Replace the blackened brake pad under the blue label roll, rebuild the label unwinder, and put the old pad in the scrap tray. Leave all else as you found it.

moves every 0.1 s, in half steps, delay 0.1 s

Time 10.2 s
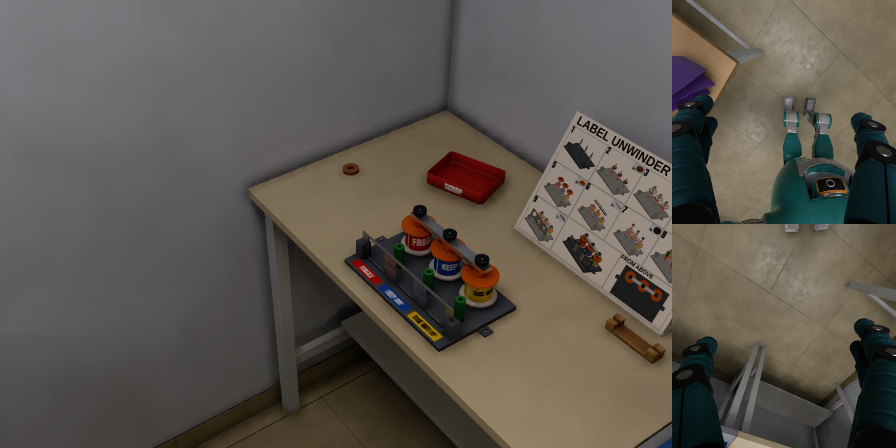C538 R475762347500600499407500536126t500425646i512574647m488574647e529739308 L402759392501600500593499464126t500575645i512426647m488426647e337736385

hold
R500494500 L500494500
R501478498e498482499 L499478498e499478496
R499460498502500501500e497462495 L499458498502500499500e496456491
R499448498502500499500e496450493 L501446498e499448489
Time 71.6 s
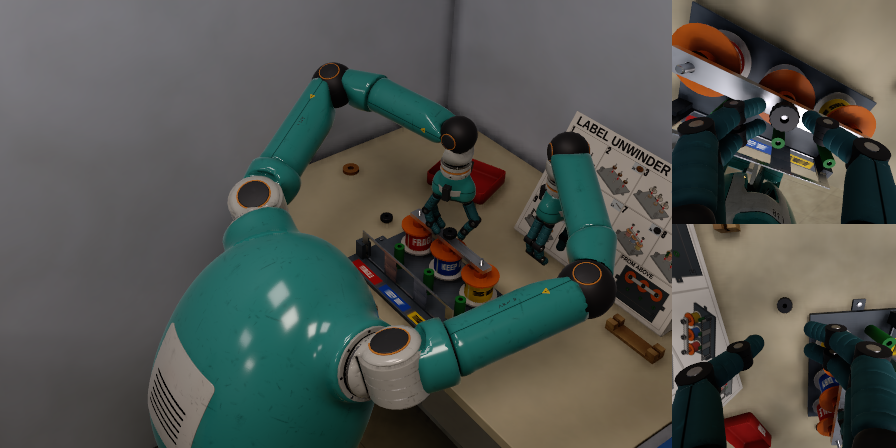C538 R594775573500600500416500446038t500472645i512527647m488527646e588732499 L549779598500600501578500437034t500526645i512475646m488475646e489719642

L500500500499618502500
L500500500500620500500
L500500500498620499500e503514503
L500500500499618502500
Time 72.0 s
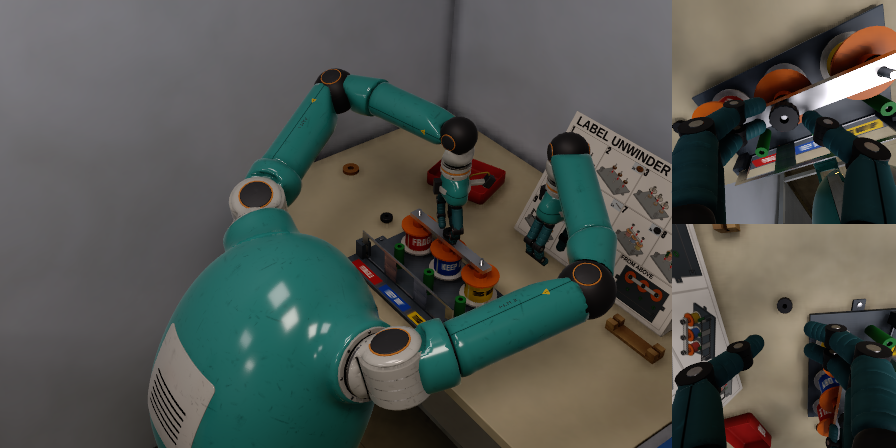C538 R594775573500600500416500446038t500472645i512527647m488527646e588732499 L549779598500600501500501400034t500526645i512475646m488475646e490723643

L500500500499618502500
L500502500499618502500e503518505
L500500500499618502500t500497500i500504500m500503500
L501498498499620502500t500496500e503512503
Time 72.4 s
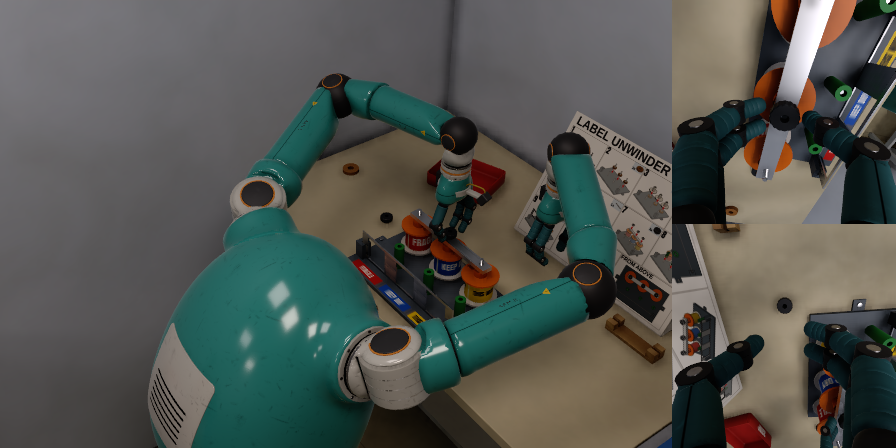C538 R594775573500600500416500446038t500472645i512527647m488527646e588732499 L549779598500600501423500436034t500526645i512475646m488475646e491726644

L500500500498620501500i500504500m500504500
L500500500498618499500t500496500i500504500m500504500
L500502500500602500500t500496500i500504500e504512501
L500500500502520501500t500501500m500503500
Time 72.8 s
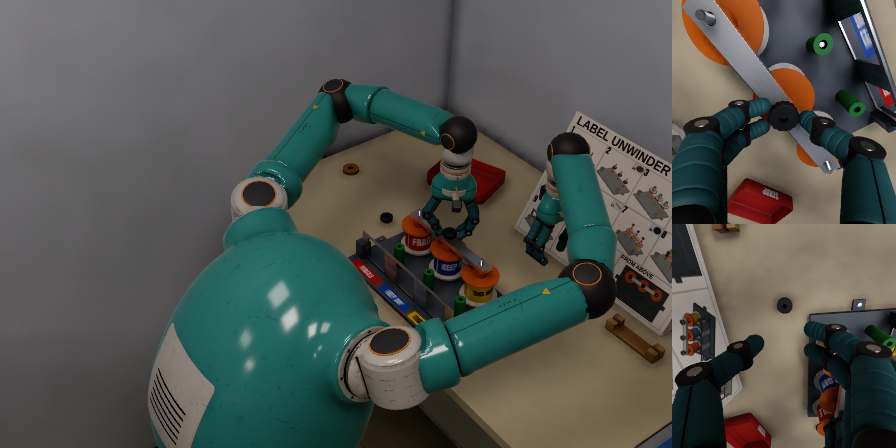C538 R594775573500600500416500446038t500472645i512527647m488527646e588732499 L549779598500600500402500518026t500522645i512480646m488479646e492730645

L502500501500432500500t500494498i500504499m500504499
L502500501500390500500t500478491i500515494m500515495e496482499
L500500500501382498500t500467483i500524489m500523490
L500498500501380498500t500466481i500526488m500524489
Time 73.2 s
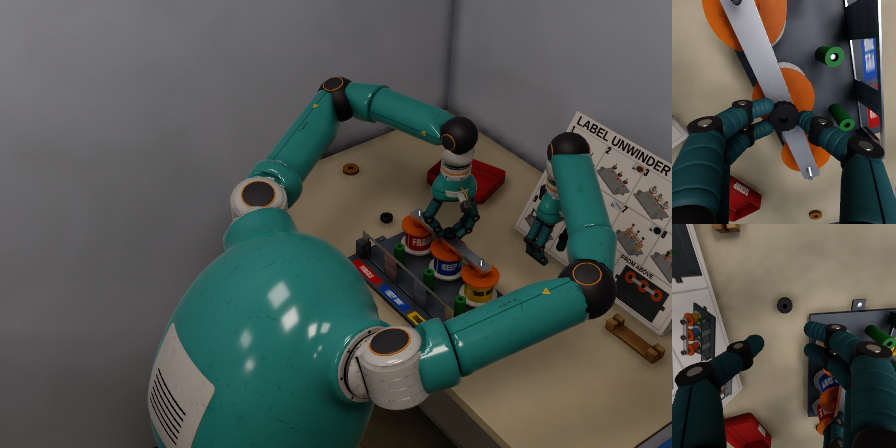C538 R594774573500600500416500446038t500472645i512527647m488527646e588732499 L549779598500600500404500472020t500520645i512483646m488483645e492729644

L502498501501380498500t500467482i500525489e497482495
L502498501501382498500t500470484i500524489m500522490
L501498502501380498500t500471485i500523490m500521491
L501498502500380500500t500472486i500522491m500520492e495482496
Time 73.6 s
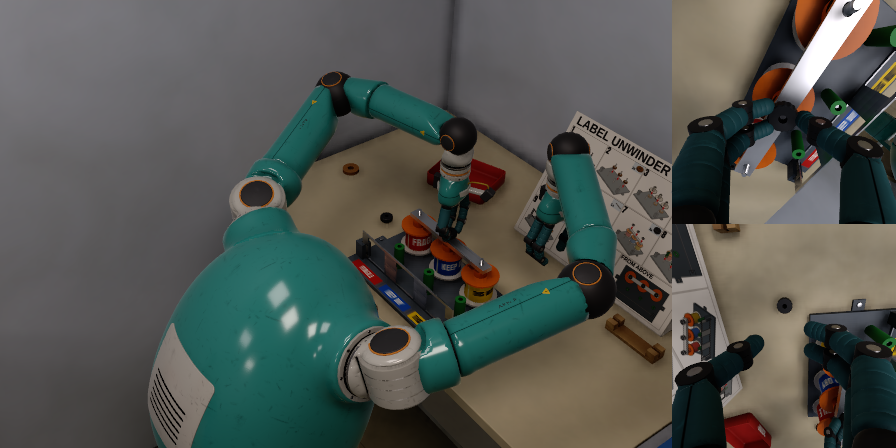C538 R594775573500600500416500446038t500472645i512527647m488527646e588732499 L549779597500600500462500408019t500519644i512483646m488483645e491725644

L501498502500380500500
L501498502501380498500t500473487i500521491
L499498504502380499500m500519492e495480495
L499498504501382498500
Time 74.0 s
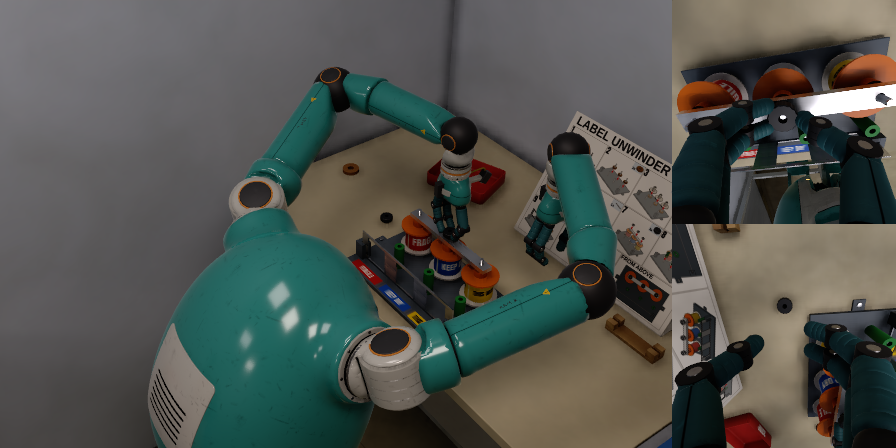C538 R594775573500600500416500446038t500472645i512527647m488527646e588732499 L549779597500600500548500412019t500519644i512483646m488483645e490722643

L499498504500380500500
L499498504500380500500t500474488i500520492e495482495
L499498502502380501500m500518493
L498498501502382499500t500475488
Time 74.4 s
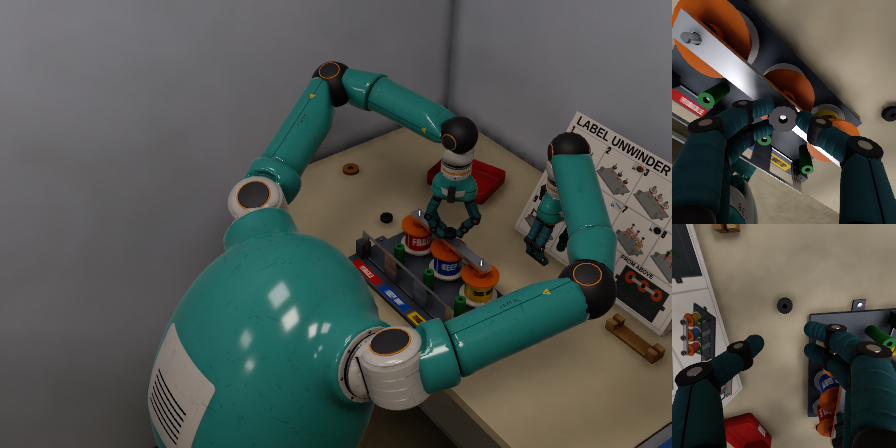C538 R594775573500600500416500446038t500472645i512527647m488527646e588732499 L549779597500600500598500482019t500519644i512483646m488483645e489718642

L498498501501382498500e494478492
L498498501500380500500
L498498501500380500500
L498498501502382501500e496478491
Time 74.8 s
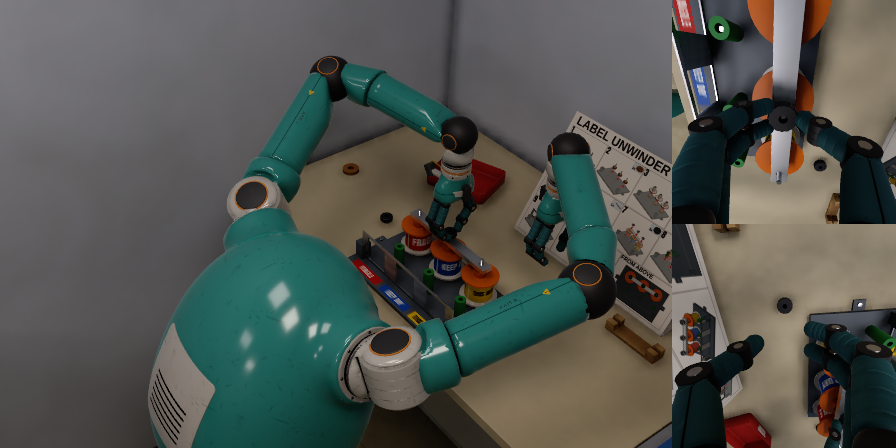C538 R594775573500600500416500446038t500472645i512527647m488527646e588732499 L549779598500600500576500565019t500519644i512483646m488483645e488714640

L498498501501382498500t500476489i500519492m500517493
L498498501501380498500
L498498501500382500500t500482493i500514495m500513495e495476488
L499498502502380501500t500494498i500505499m500505499
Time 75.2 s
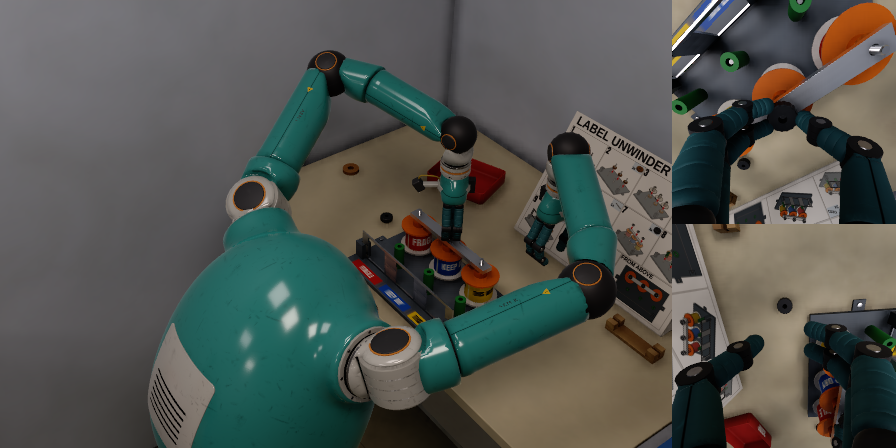C538 R594775573500600500416500446038t500472645i512527647m488527646e588732499 L549779598500600500498500600019t500519644i512483646m488483645e487710639

L500498500502388501500t500501500i500499500m500499500
L499498502500430500500t500502500i500498500m500498500
L499500502t500503500i500497500m500497500
Lt500503500i500497500m500497500
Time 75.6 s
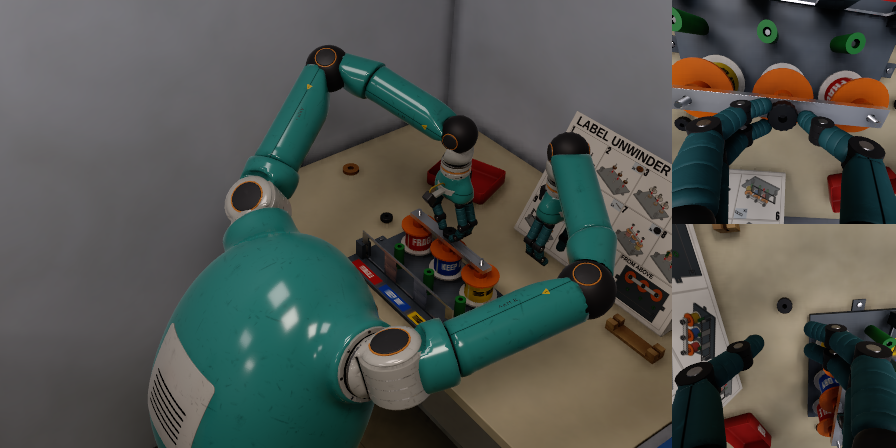C538 R594775573500600500416500446038t500472645i512527647m488527646e588732499 L549779598500600500438500579024t500522645i512480647m488480646e487706636

L500500500
Lt500501500
L500500500500534500500t500501500i500497500m500498500
L500500500500582500500t500501500m500497500
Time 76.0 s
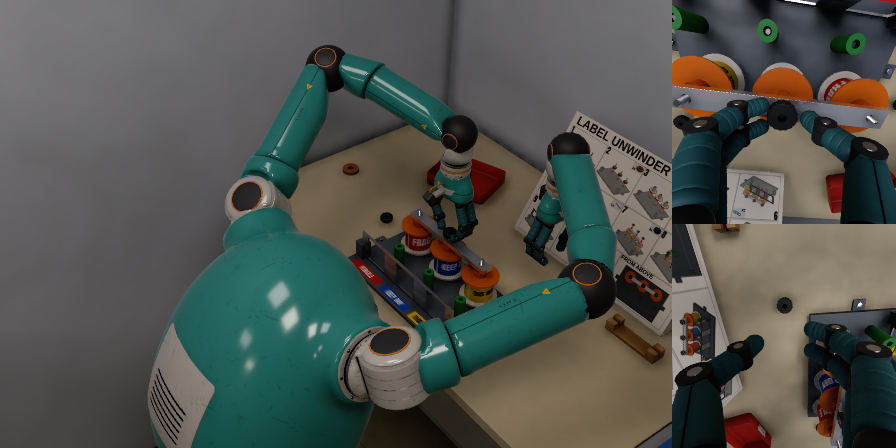C538 R594775573500600500416500446038t500472645i512527647m488527646e588732499 L549779598500600500441500581029t500524645i512478647m488478646e487706637

L500500500500612500500t500502500e502516509
L500500500500620500500
L501500498499618502500i500499500
L501500498499618502500
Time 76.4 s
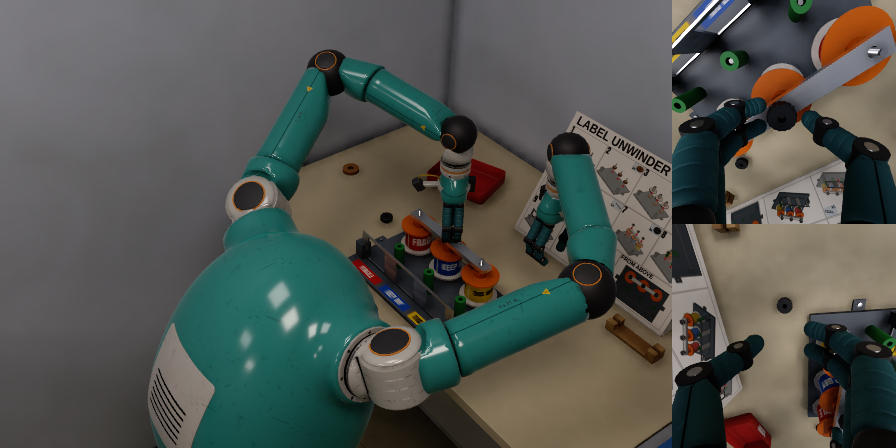C538 R594775573500600500416500446038t500472645i512527647m488527646e588732499 L549779598500600500518500598033t500526645i512475647m488475646e487710638

L501502498499620502500e504516507
L500500500500618500500
L500500500500618500500
L500502500499618502500
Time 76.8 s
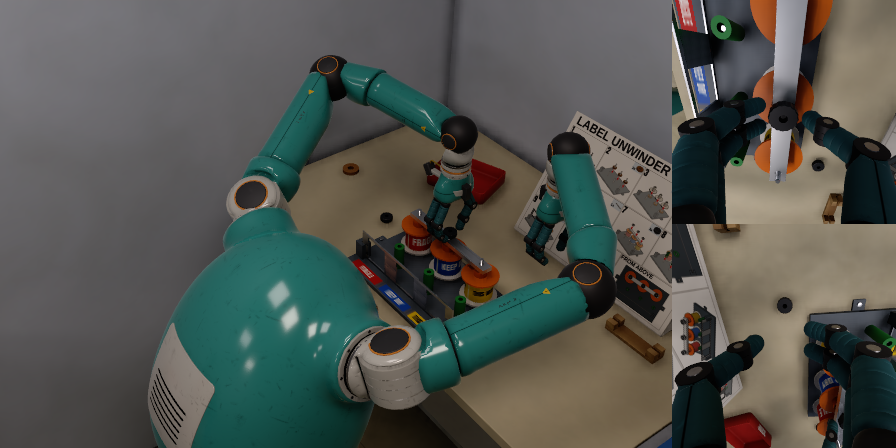C538 R594775573500600500416500446038t500472645i512527647m488527646e588732499 L549779598500600500587500548034t500526645i512475647m488475646e488714640

L500500500499620502500e503514505
L500500500499620502500
L500500500499618502500
L501500498498618499500
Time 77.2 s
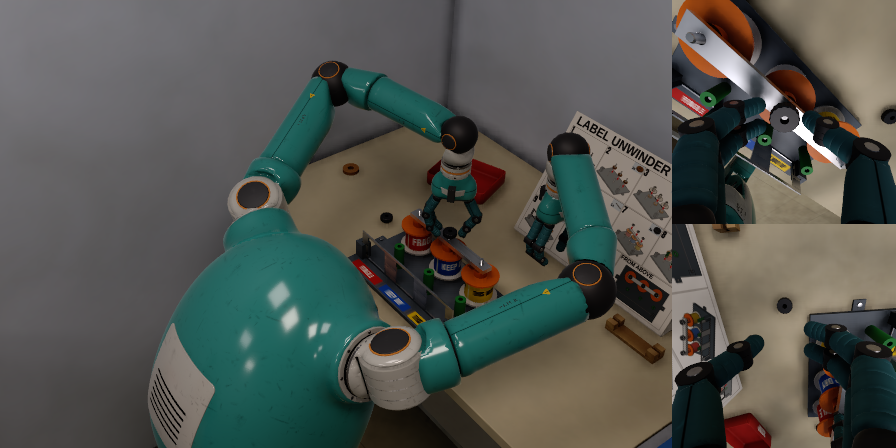C538 R594775573500600500416500446038t500472645i512527647m488527646e588732499 L549779598500600501593501462034t500526645i512475647m488475646e489718642

L500500500498620499500e501512504
L500500500499620502500
L500500500499618502500
L500500500500618500500
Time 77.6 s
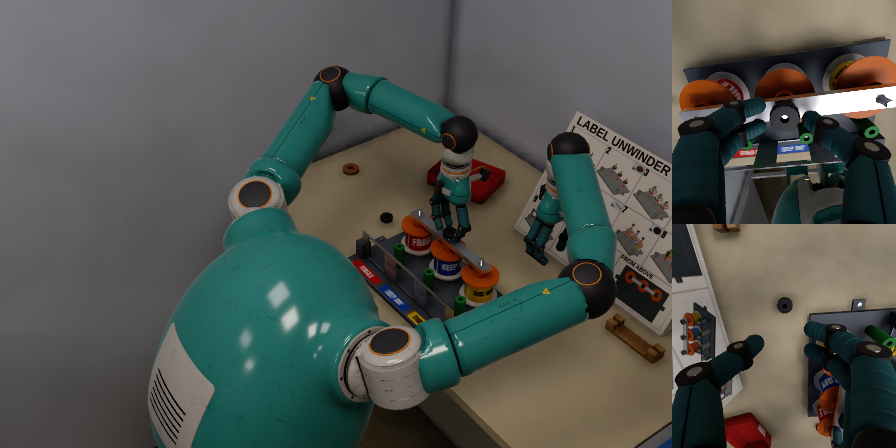C538 R594775573500600500416500446038t500472645i512527647m488527646e588732499 L549779598500600500529500404034t500526645i512475647m488475646e490721643

L500500500500620500500e503514503
L500500500499620502500
L500500500499618502500
L500500500499618502500t500499501i500502500m500501501e503514503
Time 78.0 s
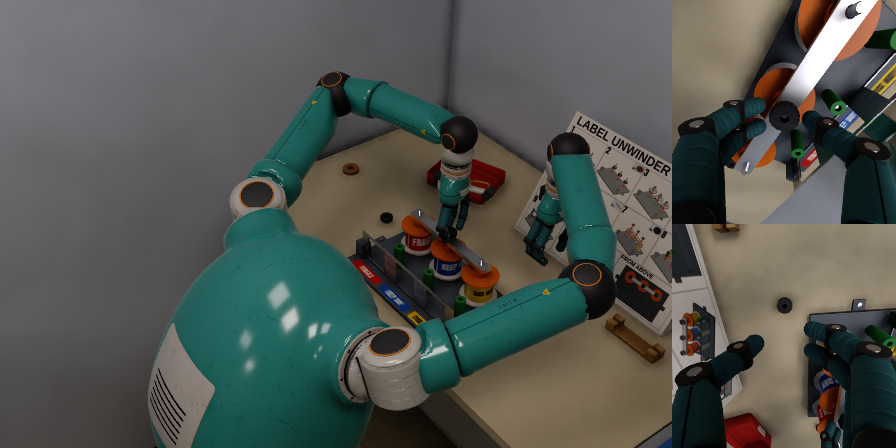C538 R594775573500600500416500446038t500472645i512527647m488527646e588732499 L549779598500600500444500417034t500526645i512475647m488475646e491725644

L500500500499620502500t500496501i500505500m500504501
L500500500498620499500i500505500m500504500
L500502500498618501500t500495500i500505500m500506500e501510502
L500500500500616500500t500497499i500502499m500502499
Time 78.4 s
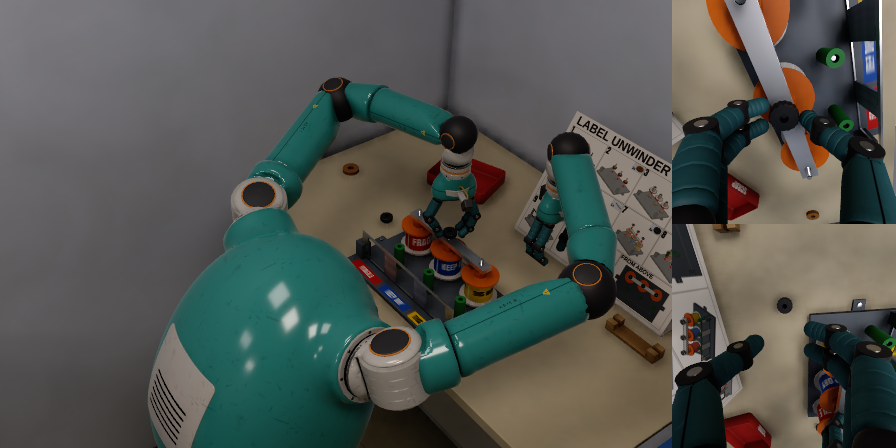C538 R594775573500600500416500446038t500472645i512527647m488527646e588732499 L549779598500600500400500491027t500523646i512479647m488478647e492729645

L501498498500550500500t500487495i500509497m500509497
L500500500500454500500t500477490i500516494m500516494
L502500501500396500500t500471485i500521491m500521491
L502498501502382499500m500521491e499484498
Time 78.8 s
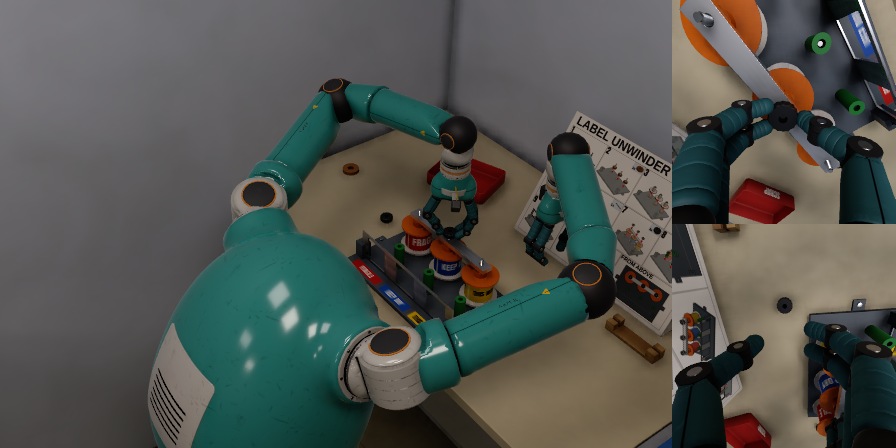C538 R594775573500600500416500446038t500472645i512527647m488527646e588732499 L548779598500600500400500500020t500520645i512483646m488482646e492730645

L502498501502380499500t500472486i500520492
L502498501501380498500e495480495
L501498502501380498500
L501498502501380498500
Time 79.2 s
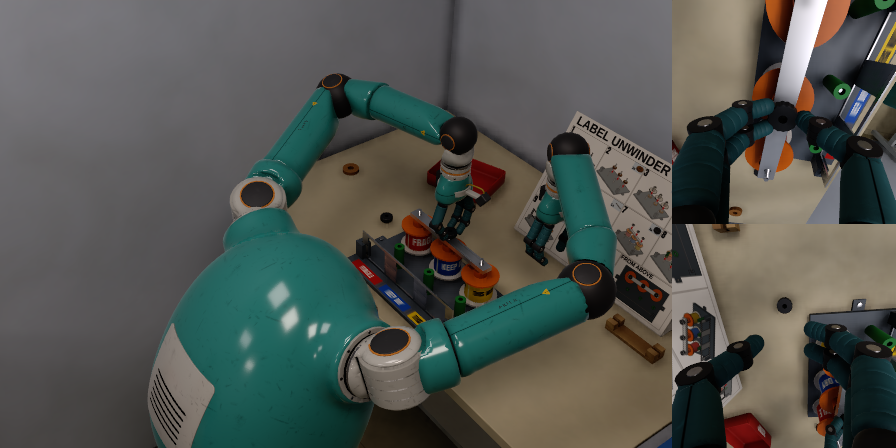C538 R594775573500600500416500446038t500472645i512527647m488527646e588732499 L549779597500600500436500423019t500519644i512483645m488483645e491726644

L501498502501380498500e492480498
L501498502501380498500
L501498502500380500500
L499498504500380500500e495480495
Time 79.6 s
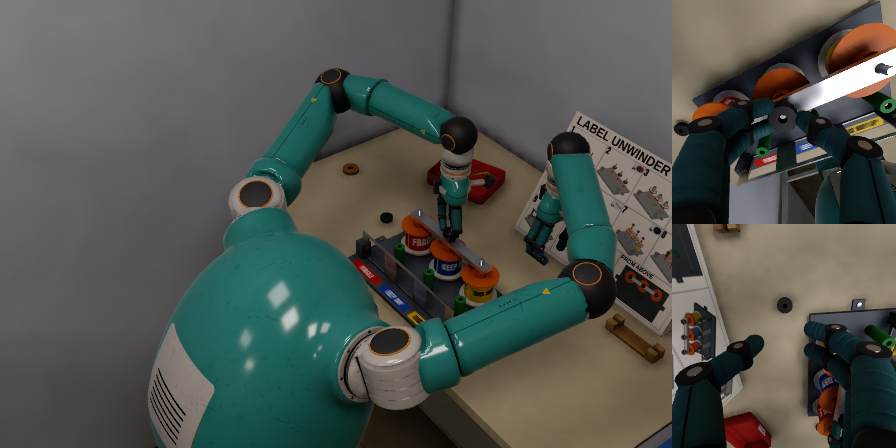C538 R594774573500600500416500446038t500472645i512527647m488527646e588732499 L549779597500600500520500402019t500519644i512483645m488483645e490723643

L499498504501380498500
L499498504501380498500
L499498504500380500500t500473487i500519492m500520492e495482495
L499498502502378501500
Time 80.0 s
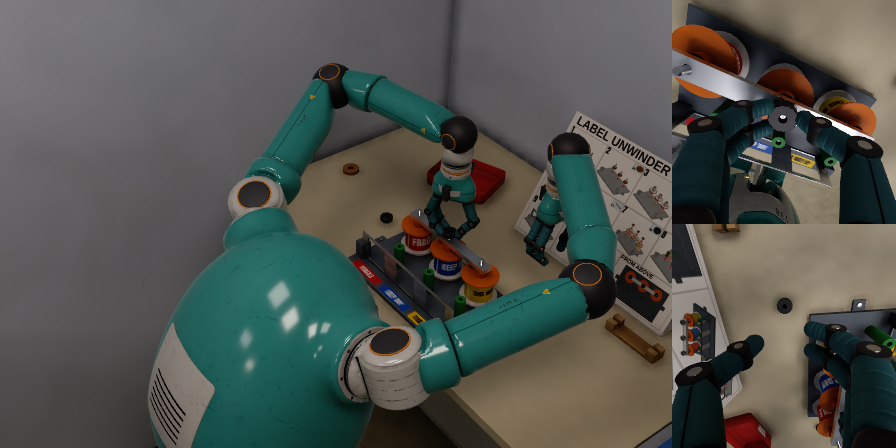C538 R594775573500600500416500446038t500472645i512527647m488527646e588732499 L549779597500600500588500453019t500519644i512483645m488483645e489720642

L498498501502380501500
L498498501501380498500e493480494
L498498501501380498500
L498500501500380500500
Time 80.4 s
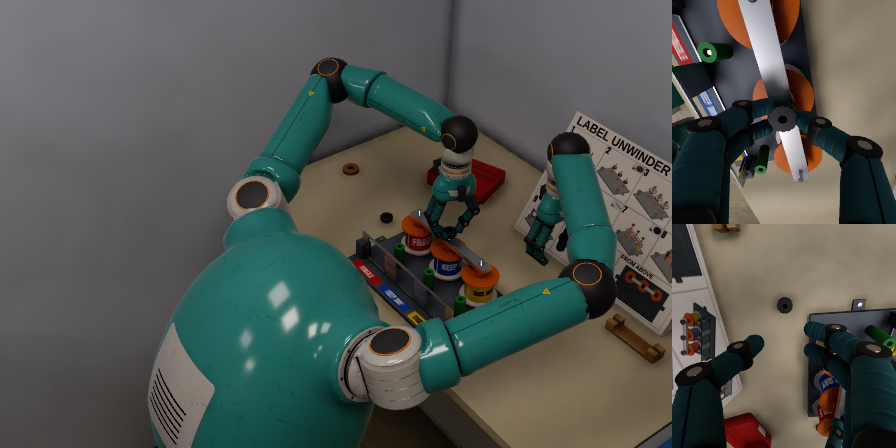C538 R594775573500600500416500446038t500472645i512527647m488527646e588732499 L549778598500600500592499540019t500519644i512483645m488482645e489715641

L499500502500382500500e494476490
L499500502500380500500
L498500499502380499500t500474488
L500500500502382499500
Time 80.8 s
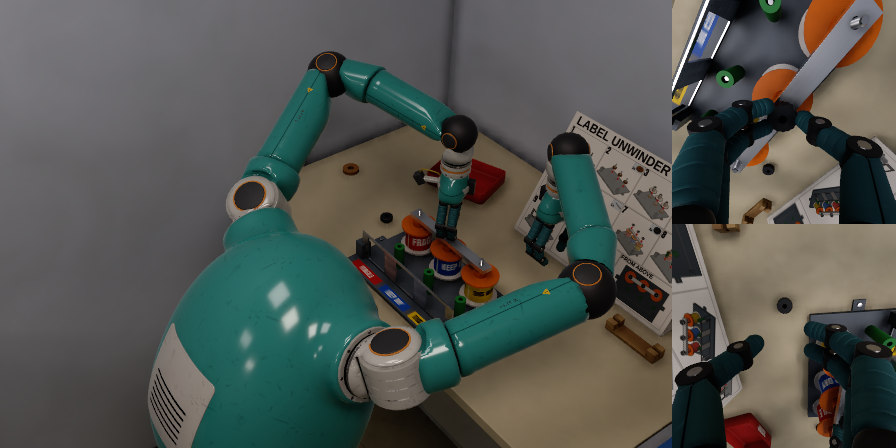C538 R594775573500600500416500446038t500472645i512527647m488527646e588732499 L549778598500600500526500596019t500519644i512483646m488482645e488711639

L500498500500382500500e497478489
L500494500500382500500
L500494500501416498500
L499498502500464500500t500475489i500519493m500519493
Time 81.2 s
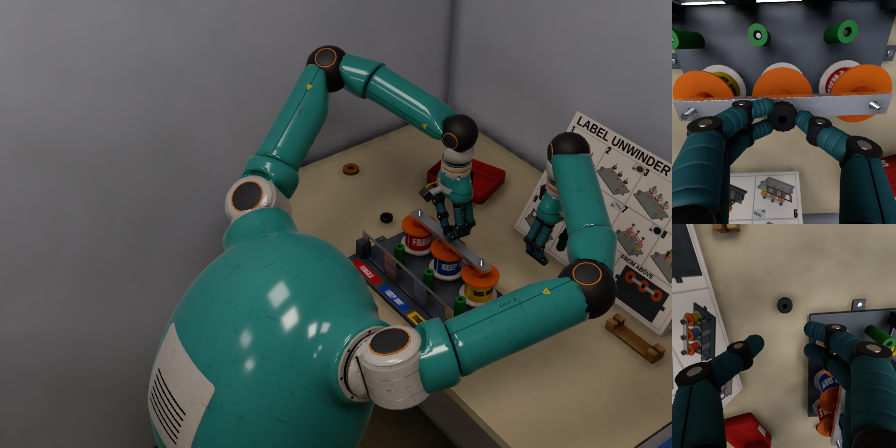C538 R594775573500600500416500446038t500472645i512527647m488527646e588732499 L549778598500600501445499583019t500519644i512483645m488482646e487706637

L499498502500492500500
L500500500
Lt500477489i500519492
Lt500479491i500518493m500518493
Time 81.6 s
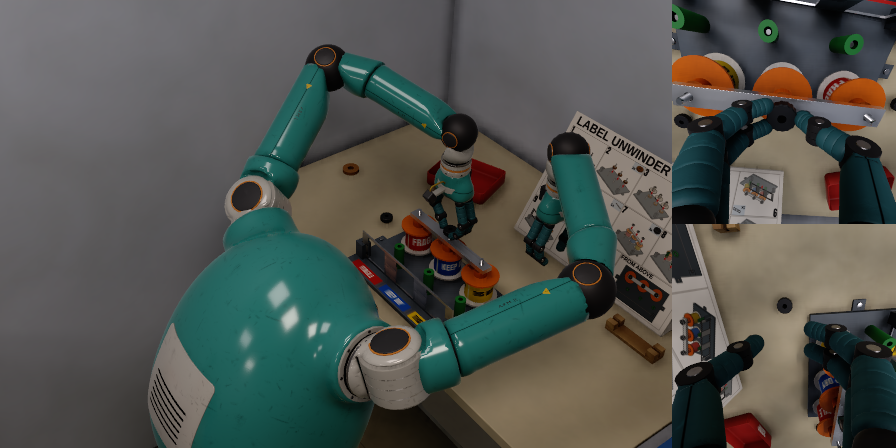C538 R594775573500600500416500446038t500472645i512527647m488527646e588732499 L549778598500600500438500578019t500518645i512482646m488482646e487706636

L499486502500504500500t500480491i500517493
L501468504500510500500
L500456516500516500500m500517493
Rm500499500 L496456530500522500500
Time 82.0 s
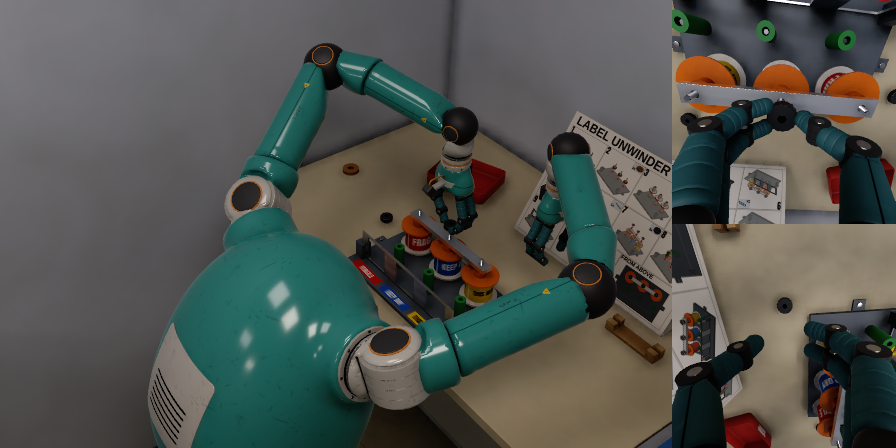C538 R594775573500600500416500446038t500472645i512527647m488527646e588732499 L549773598500600500442500582019t500519645i512482646m488482646e486705636

R483498510t500502500i500498500m500498500 L493472556500530500500
R461496522t500500501i500499500m500500501 L492494581500538500500
R437492534 L490516597499540502500
R419490544i500501500 L489530601499536502500e463528529
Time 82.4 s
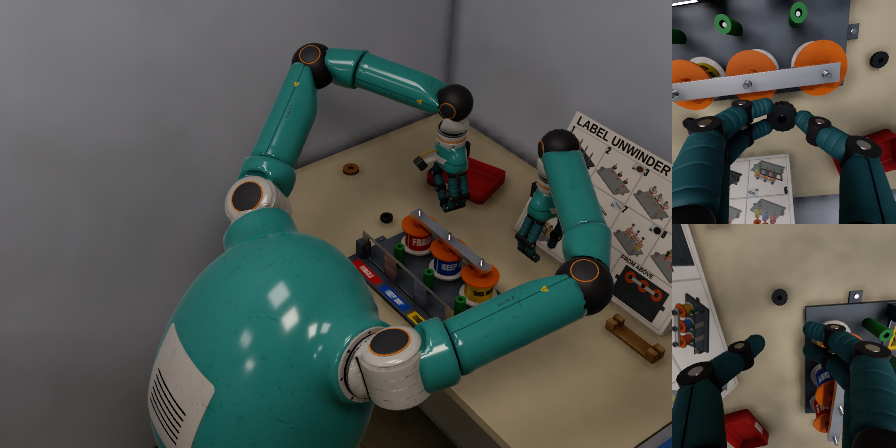C538 R588774576500600500416500446037t500473646i512526646m488526647e587732501 L547769612500600500463500593019t500519645i512482646m488482646e480707640

R410488548e474482549 L489538601500532500500
R408488549m500499499 L489542601500532500500
R407490551 L488550596502534501500
R408496549 L488564588502536501500
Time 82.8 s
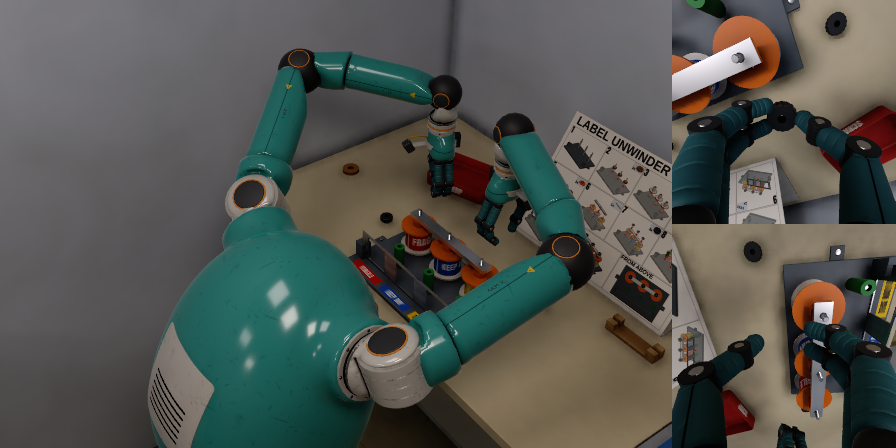C538 R569772586501600500416501446037t500472646i512527647m488526647e582728512 L545777634500600500487500599019t500519645i512482646m488482646e472713646

R414502547 L492574575500538500500
R422512541 L494584560500538500500
R444524530 L495586540500534500500
R469530516e489508518 L497580520501528498500
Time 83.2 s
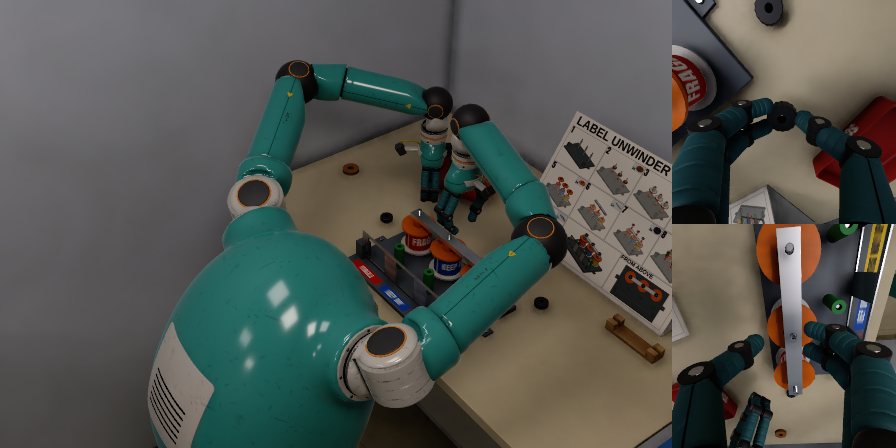C538 R551773596501600500416501446037t500472646i512527647m488526646e574728524 L543794650499600500515500599019t500519645i512482646m488482646e470722651

R488524507 L500560506501518498500e505518504
R496510501 L500538500t500482493i500516494m500516494e504508501
L501516498t500492498i500507498m500507498
Lt500501500i500499500m500499500
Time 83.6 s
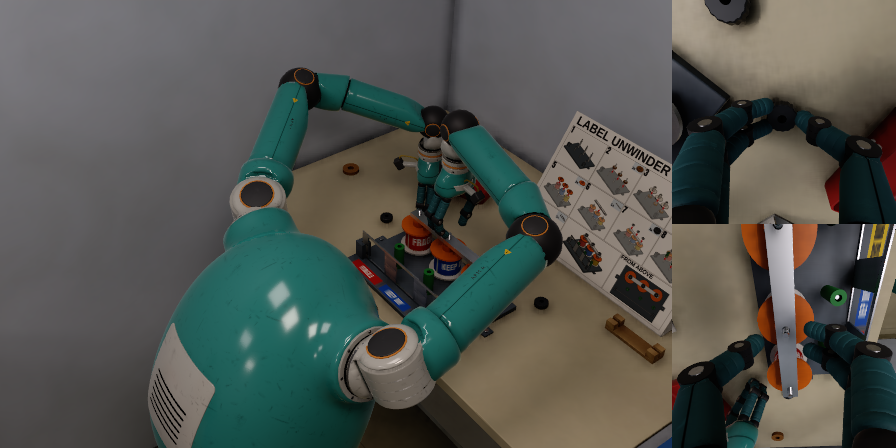C538 R548777597501600500416501446037t500472646i512527647m488526646e573730527 L543806651500600500525500597020t500519645i512482646m488482646e471727652

Lt500501499i500498500m500498500
Lt500502499i500497500m500497500
Lt500503500i500496500m500496500
Lt500506500i500493500m500494500
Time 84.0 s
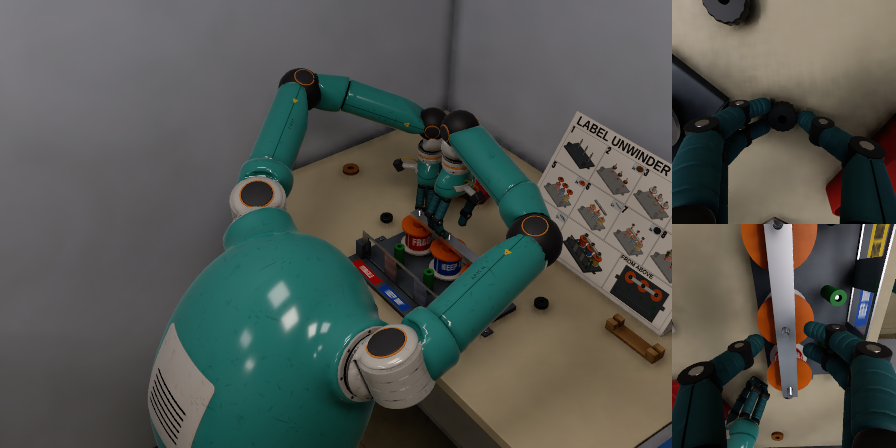C538 R548777597501600500416501446037t500472646i512527647m488526646e573730526 L543806651500600500525500597025t500522645i512479646m488479646e471727652

hold
Lt500504500
hold
R498514501500498500500 L500492500
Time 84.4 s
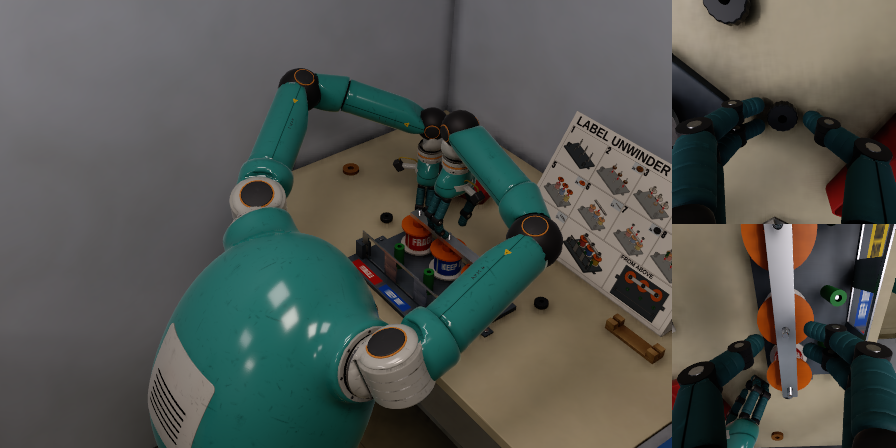C538 R548777597500600500416501446037t500472646i512527647m488526646e573730526 L543806651500600500525500597037t500527645i512473646m488474646e471727652

R496534501t500503499i500499500m500499500 L500480500
R496544501499498502500t500511499i500490500m500491500 L500470500500506500500
R499540502t500508498i500495499m500496499 L502468501500516500500t500503500i500498500m500497500
R500526500t500501500i500499500m500500501 L502458501500540500500t500511500i500489500m500489500
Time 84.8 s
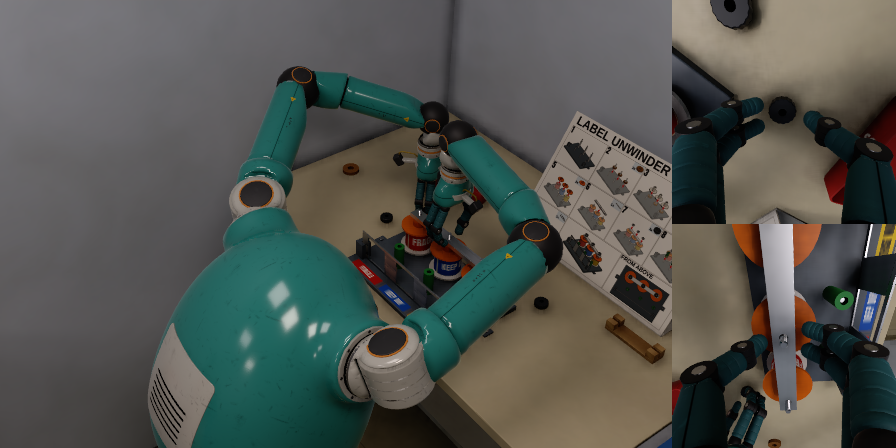C538 R547784597500600500417500445027t500478645i512522647m488522646e573733527 L543801651500600500528500596037t500528645i512473646m488473646e470726652

Rt500501500i500495500m500496500 L502444501499566502500t500519500i500481500m500481500
Rt500498501i500496501m500496501 L500434500499584502500t500524500i500476500m500476500
R500500500m500495500 L500430500500590500500t500518500
Rt500503499i500497499m500498499 L500430500500592500500t500510500e498478493
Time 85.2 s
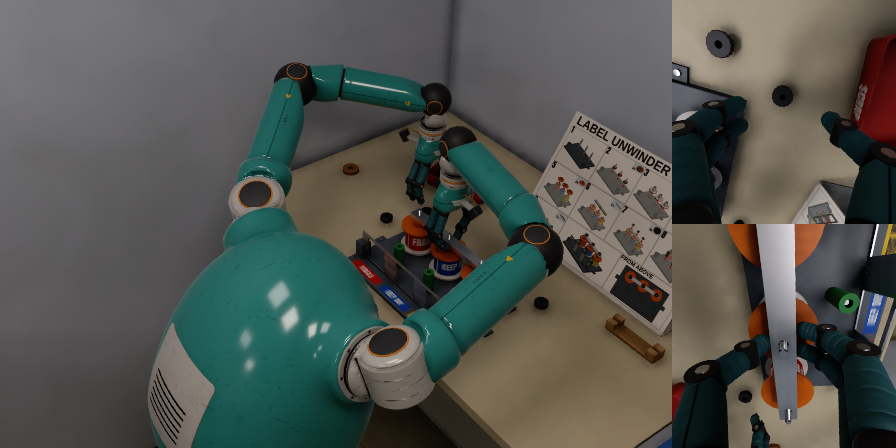C538 R547786597500600500417500445023t500478645i512519647m488519647e574735527 L543789651500600500572500570079t500549645i512453647m488453647e469723651

Rt500521492i500485494m500486494 L502432501499592502500
Rt500534481i500474487m500475488 L502440501499580502500
Rt500538476i500469484m500470485 L500452500499564502500m500499500
Rt500535478i500470484 L500472500500538500500
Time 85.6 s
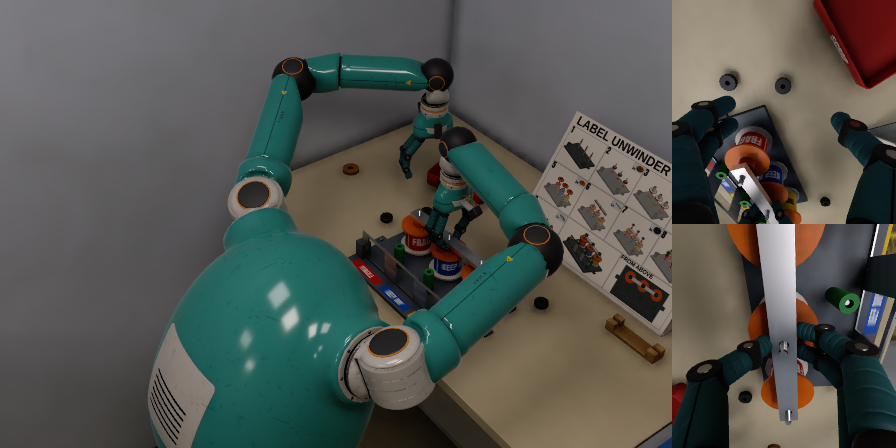C538 R547786597500600500417500445018t500482644i512517646m488517646e574735527 L543775651500600500599500514091t500555645i512447646m488447646e469720650

Rt500535479i500469484m500469485
L500498500500502500500
hold
R500498500
R500488500
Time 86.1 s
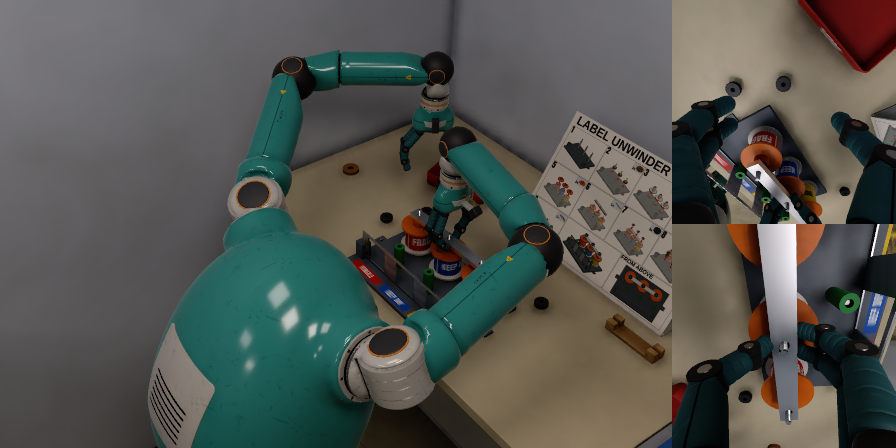C538 R547786597500600500417500445017t500483644i512517646m488517646e574735527 L543773651500600500600500502091t500555645i512447646m488446646e469719650

R500476500t500534480m500470485
R501454498
R501432498
R503428488e494454492
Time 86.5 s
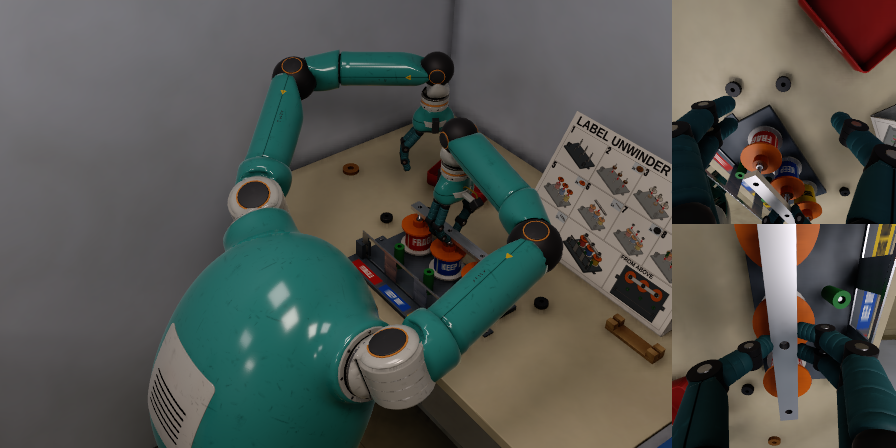C538 R547779597500600500417500445017t500483644i512517646m488517646e573733527 L543773651500600500600500503091t500555645i512447646m488446646e469719650

R505438474
R513460454 L500500484
R520480435 L505500460
R525500416500500500500 L508502432
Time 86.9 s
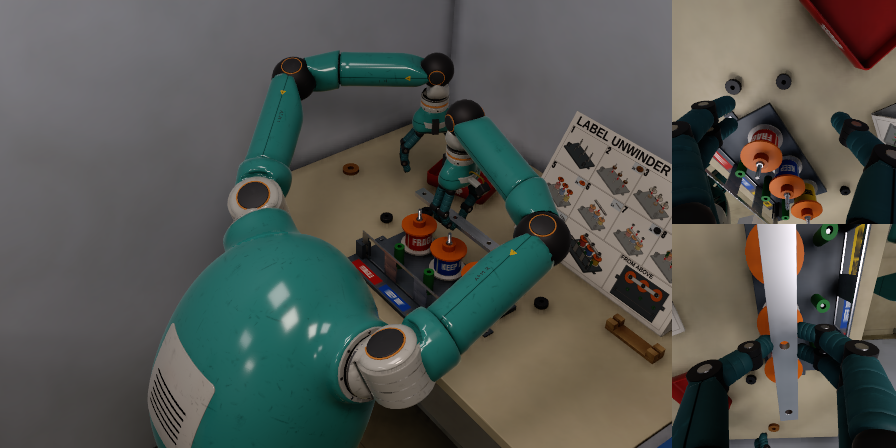C538 R549768590500600500417500445017t500483644i512517646m488517646e575725522 L543773649500600500600500503091t500555645i512447646m488446646e469719650

R526508406 L512500412e520482489
R528514400 L511500401
R528516398 L509500399
R528518400498500499500e533510401 L511504401
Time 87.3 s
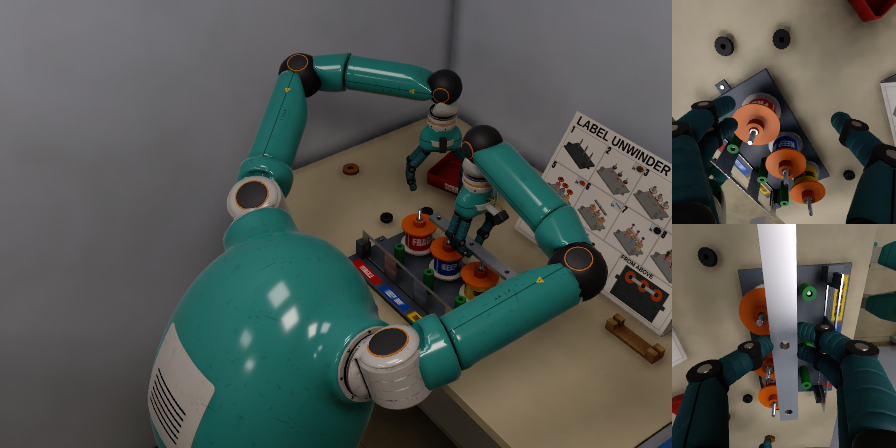C538 R555770569500600501417500445017t500483644i512517646m488517646e585727504 L545773630500600501600500503091t500555645i512447646m488446646e472716648

R530514400e524502399 L512500404
R530514400 L510500403
R527514402 L510500405
R523512417 L507502421
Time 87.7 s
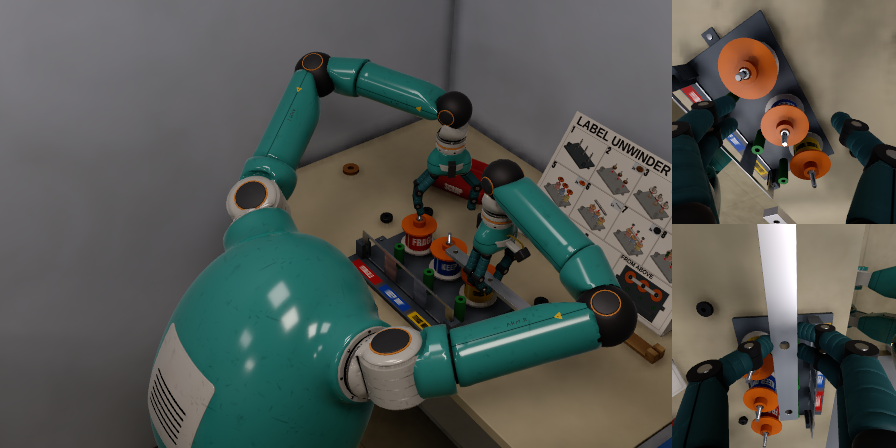C538 R562773548500600501417500445017t500483644i512517646m488517646e591729482 L548773608500600501600500503091t500555645i512447646m488446646e481713644

R517510438t500533481 L506500441e529486479
R509506467 L502500469
L501502490
R500498500498500499500
